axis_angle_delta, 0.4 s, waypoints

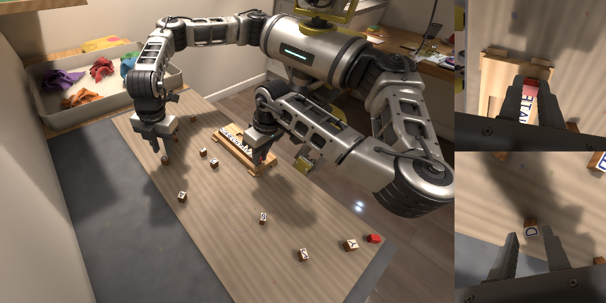R 523 -95 68, 1 0 -100, -59 81 0, 31. L 313 100 60, 0 0 -100, 100 1 0, 19. Base. Camera 640 348 513, -43 -53 -73, -78 62 2

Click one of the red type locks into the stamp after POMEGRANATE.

right position: 0.0 0.0 0.0
left position: 0.0 -0.1 -0.3; gripper: 0.0
base: 0.0 0.0 0.0
